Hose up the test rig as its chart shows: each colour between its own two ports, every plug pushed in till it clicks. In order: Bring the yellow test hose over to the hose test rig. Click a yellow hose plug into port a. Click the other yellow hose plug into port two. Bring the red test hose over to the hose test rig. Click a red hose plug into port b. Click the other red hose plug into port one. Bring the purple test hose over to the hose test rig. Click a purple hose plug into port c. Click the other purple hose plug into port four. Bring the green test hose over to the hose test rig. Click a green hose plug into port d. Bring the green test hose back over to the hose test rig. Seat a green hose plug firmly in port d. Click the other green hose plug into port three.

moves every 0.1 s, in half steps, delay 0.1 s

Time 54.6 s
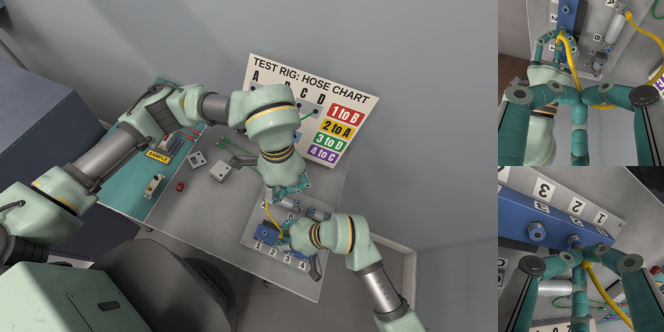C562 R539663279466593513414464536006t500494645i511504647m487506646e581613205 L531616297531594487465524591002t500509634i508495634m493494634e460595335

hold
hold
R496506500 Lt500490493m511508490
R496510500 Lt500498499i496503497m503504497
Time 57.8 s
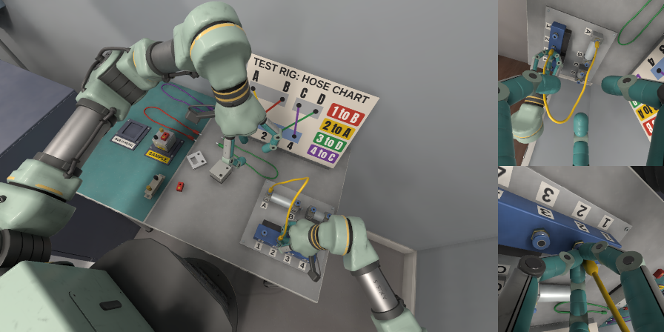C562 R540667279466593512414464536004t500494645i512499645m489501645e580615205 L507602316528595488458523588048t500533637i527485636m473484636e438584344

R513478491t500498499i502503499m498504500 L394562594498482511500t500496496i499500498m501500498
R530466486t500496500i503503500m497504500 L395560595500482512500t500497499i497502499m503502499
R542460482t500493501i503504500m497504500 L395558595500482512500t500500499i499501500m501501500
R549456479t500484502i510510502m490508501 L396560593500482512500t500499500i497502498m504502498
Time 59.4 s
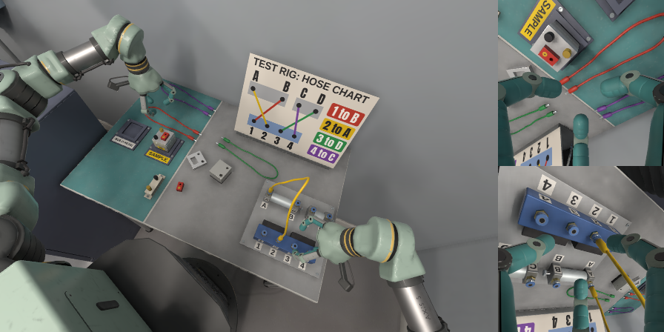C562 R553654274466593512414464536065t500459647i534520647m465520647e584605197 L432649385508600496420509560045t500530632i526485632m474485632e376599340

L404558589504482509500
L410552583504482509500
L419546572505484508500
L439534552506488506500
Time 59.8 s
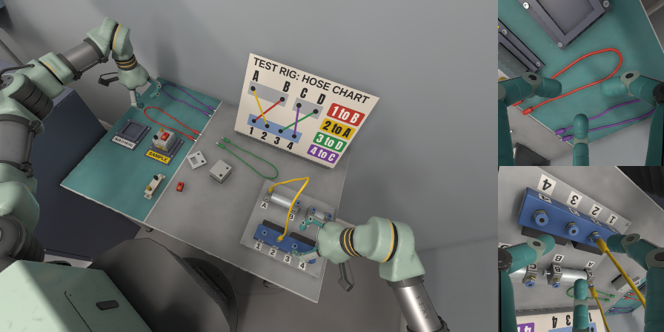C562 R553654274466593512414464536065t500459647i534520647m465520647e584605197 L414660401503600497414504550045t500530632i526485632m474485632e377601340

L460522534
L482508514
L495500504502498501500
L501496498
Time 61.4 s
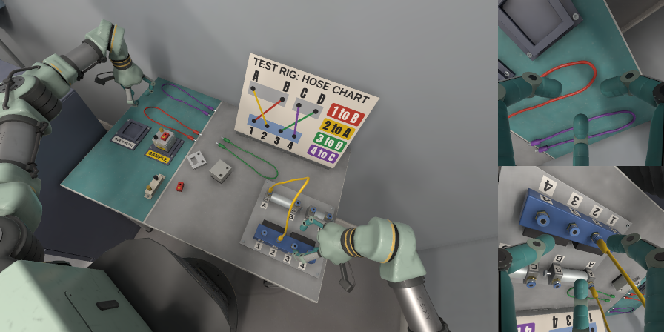C562 R553654274466593512414464536065t500459647i534520647m465520647e584605197 L408664407501600500411501546045t500530632i526485632m474485632e381603341

R471516508502496501500t500504499i494497499m505497499
R461524513502496501500t500502500i498499500m502499500
R455528515502496501500t500505500i495497500m505498500
R455528515502496501500t500504500i496497500m504498500
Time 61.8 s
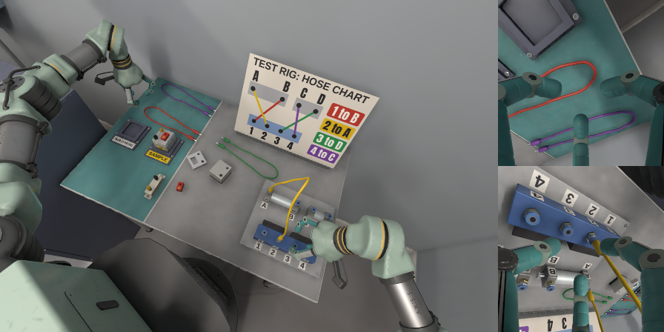C562 R549657276465593512413463534051t500466646i528516646m471516646e583607199 L408664407501600500411501546045t500530632i526485632m474485632e381603341

R459526512502496501500t500505500i495497500
R464522513t500501500i498499500
R472516511502498501500t500505499i494496498m506496498
R481510504t500502500i499500500m502498500
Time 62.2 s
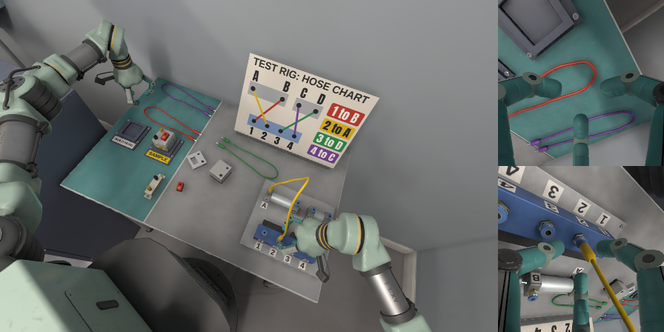C562 R541662279465593512413463532041t500471646i524514647m475515646e581612204 L408664407501600500411501546045t500530632i526485632m474485632e381603341

R490506501t500504499i494497498m505497499
Rt500500501i502501501m499501501
hold
hold
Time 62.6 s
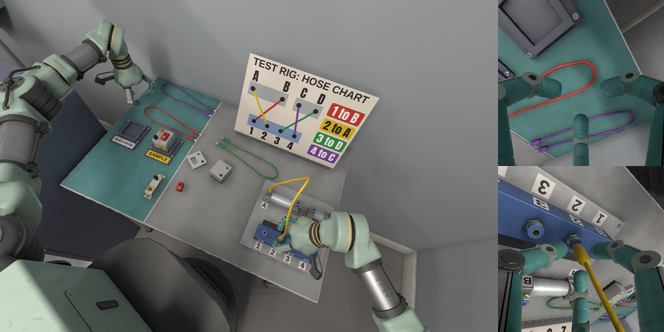C562 R539664280464593512413462532033t500474646i520511646m478512646e581613205 L408664407501600500411501546045t500530632i526485632m474485632e381603341

Rt500505500i496498500m503498500
Rt500506500m504498500
Rt500506500
Rt500505500i496498500m504498500
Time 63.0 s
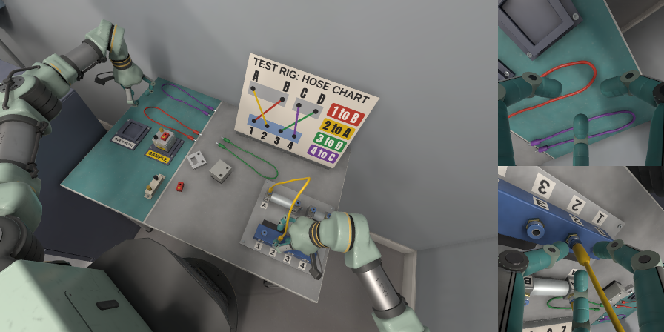C562 R539664280464593512413462532030t500477647i519511647m479512646e581613205 L408664407501600500411501546045t500530632i526485632m474485632e381603341

Rt500506500i496498500m504498500
Rt500506500i496498500m504498500
Rt500506500i496497500m504498500
Rt500506500i496497500m504498500
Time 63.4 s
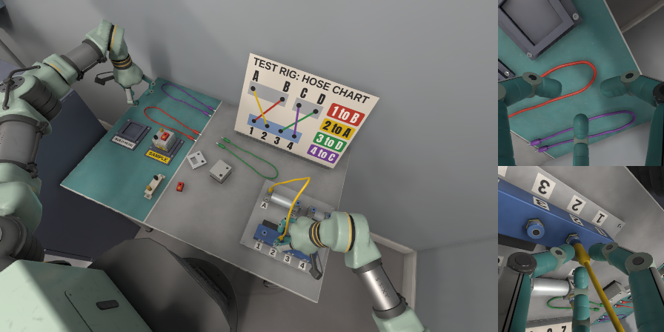C562 R539664280464593512413462532019t500484647i515509647m483510646e581613205 L408664407501600500411501546045t500530632i526485632m474485632e381603341

Rt500503500i500499500m504497500
Rt500500499i501500499m504497500
Rm504497500
Rm504498500
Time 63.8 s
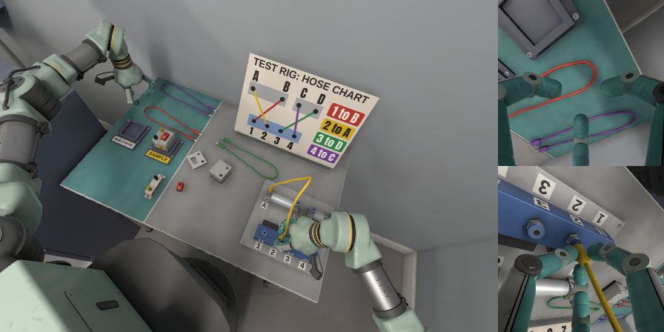C562 R539664280464593512413462532013t500487647i514508647m488507647e581613205 L408664407501600500411501546045t500530632i526485632m474485632e381603341

Rm502499500
Rt500504498i495498498m505498497
Rt500507497i492496496m507496495
Rt500507497i491495496m508496495
R499498497t500509496i488493494m511494493
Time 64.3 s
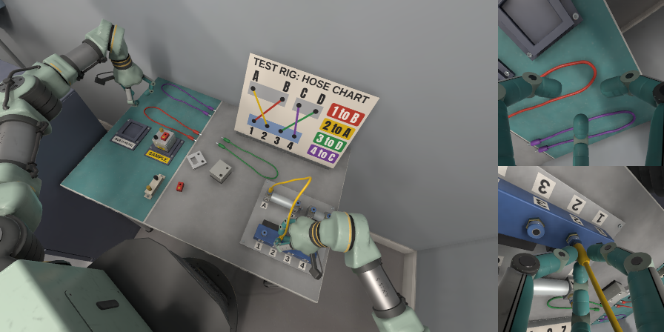C562 R539664280464593512413462532011t500487646i514508646m490505646e581613205 L408664407501600500411501546045t500530632i526485632m474485632e381603341

R499502497t500510495i487493493m513493492
R499506497t500510495i487493493
R499512497
R499518497t500511495i485492492m514492491
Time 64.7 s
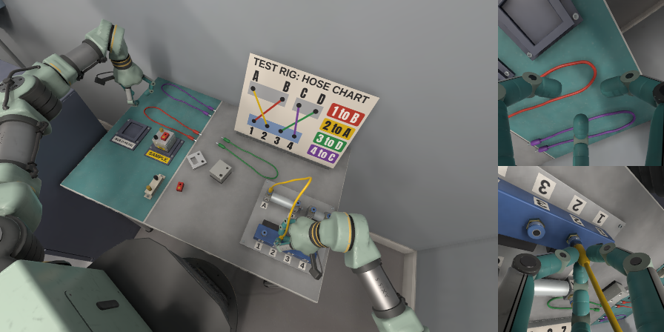C562 R539664280464593512413462532009t500489645i513507646m491505646e580613205 L408664407501600500411501546045t500530632i526485632m474485632e381603341

R500526496t500512494i483490490m516490490
R500528496t500513493i481488488m518489488
R499530494
R498524496i482488489
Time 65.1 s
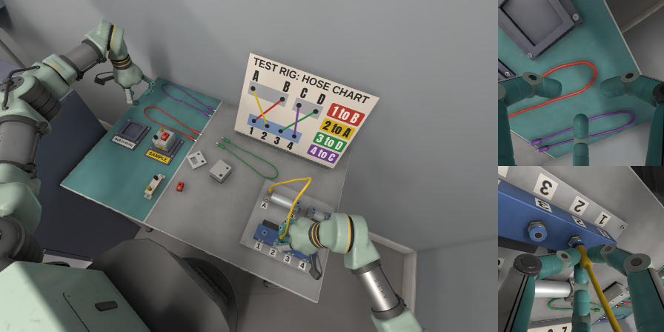C562 R539666280464593513413462531008t500491644i513509645m491506645e580614205 L408664407501600500411501546045t500530632i526485632m474485632e381603341

L501496498
hold
hold
hold
R496512495t500510495i483488489m517489489
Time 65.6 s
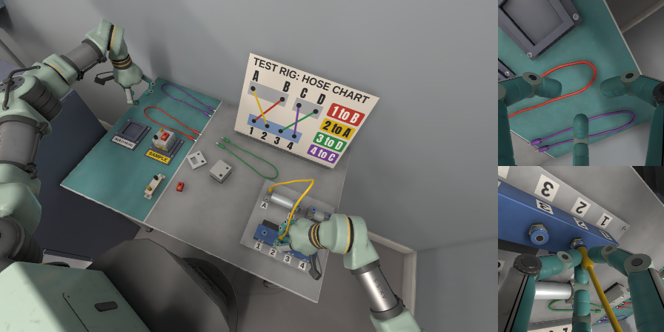C562 R539667280464593513413462531007t500492643i513510645m491506645e580615205 L408664407501600500411501546045t500530632i526485632m474485632e381603342

R496504495t500509496i483488490m516490490
R496498495
R496492495t500507497i488491493m512493493
R497492493t500503499i496497498m504498498
Rt500500499i500501500m500501500
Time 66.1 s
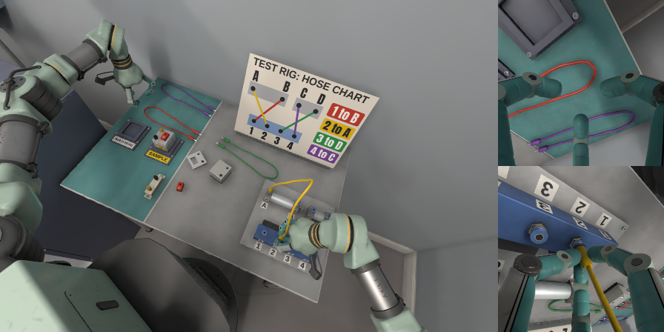C562 R539666280464593512413462532008t500491644i513509646m491505646e580614205 L408664407501600500411501546045t500530632i526485632m474485632e381603341

Rt500499499i501502500m499502500
Rt500498499i502502499m498502499
Rt500497499i503502499m497502499
Rt500487501i509504500m489507500
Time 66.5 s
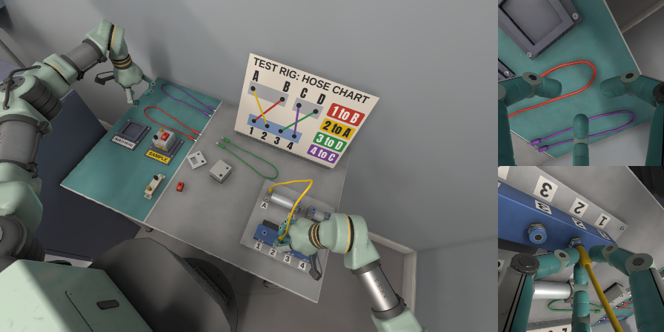C562 R539666279464593512413462532013t500489644i514510646m488507646e580614205 L408664407501600500411501546045t500530632i526485632m474485632e381603341

Rt500484502i507503501m489507501
Rt500488502m492505501
Ri502500501
R501496498m499500500
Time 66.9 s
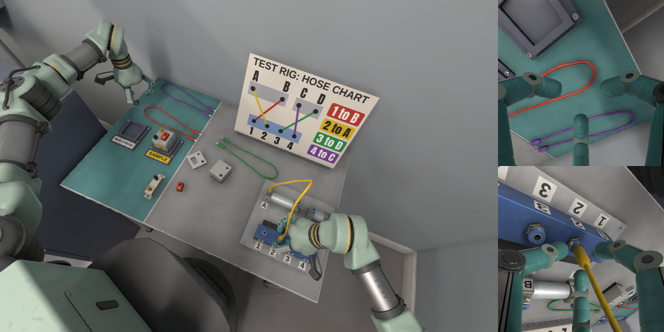C562 R539665279464593512413462532036t500474646i522514646m478513646e580614205 L408664407501600500411501546045t500530632i526485632m474485632e381603341

R509490494
R518482490
R532472482501502498500
R542464479499504497500t500496501i505502500m496502500
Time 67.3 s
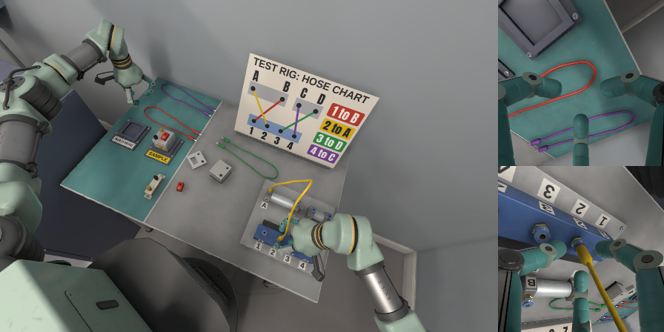C562 R541664279464593512413462532037t500473646i523513647m477513646e581613204 L408664407501600500411501546045t500530632i526485632m474485632e381603341

R549458474498506499500t500487501i512506500m488507500
R549456474t500487500i512507500m488507500
R544462478500504500500
R534470484
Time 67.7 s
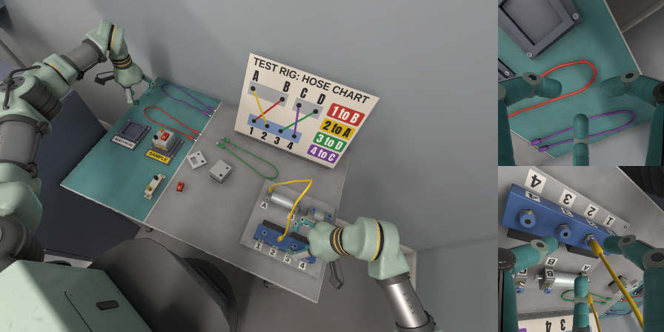C562 R549657275465593512414463534060t500461647i533519647m467519647e583608199 L408664407501600500411501546045t500530632i526485632m474485632e381603341

R520482491498502499500t500499500
hold
hold
R499498497
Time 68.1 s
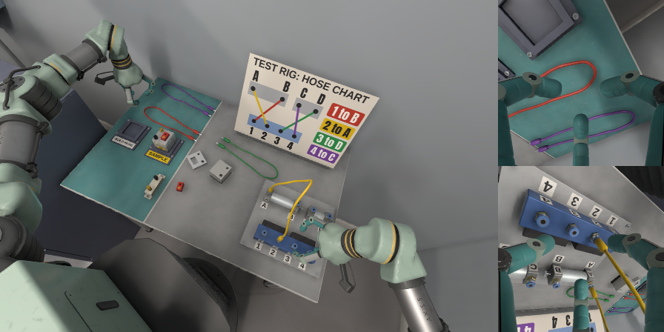C562 R553654274466593512414464536065t500459646i535520647m465520647e584605197 L408664407501600500411501546045t500530632i526485632m474485632e381603341

hold
L500498496t500498500i497502500m503502500
L500508496500498500500t500491500i496502500m504502500
L498524496500496500500t500494500i496502500m504502500
L493550496502492501500t500495500i496502500m504502500
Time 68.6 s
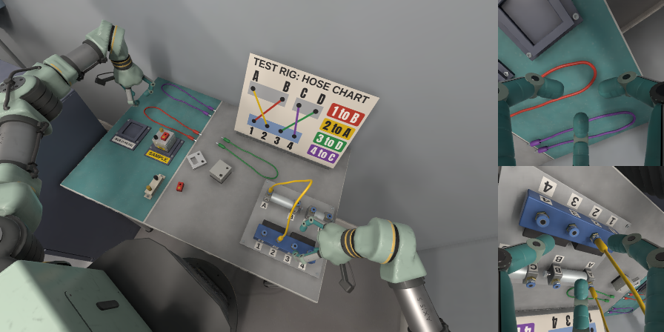C562 R553654274466593512414464536065t500459646i535520647m465520647e584605197 L408665407501600499411501546037t500526632i523486632m477486632e381603341

L490572496502490501500t500498500i496503500m504503500
L490582496502490501500t500498500
L493580496500490500500t500500499i498501499m502501499
L498562496t500499500i499501500m501501500
